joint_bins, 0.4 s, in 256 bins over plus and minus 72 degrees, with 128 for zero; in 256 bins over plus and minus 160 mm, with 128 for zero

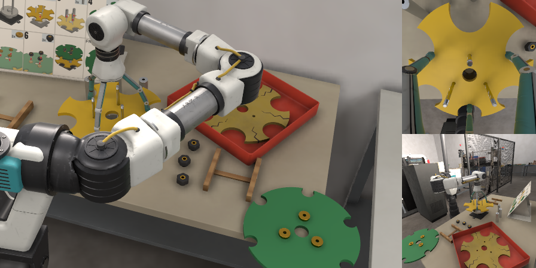R joints 98 40 -90 106 -87 92 13, 478 -95 114, -1 -1 -100, -61 -79 1, 175, tips 0 -98 197, 87 51 197, -86 52 197. Torso joints 292. Base. Camera -632 -438 1140, 73 6 -68, 14 -99 7

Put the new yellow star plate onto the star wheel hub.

123 128 126 128 123 124 128 251 128 128 128 128 128 128 128 128 128 128 128 128 128
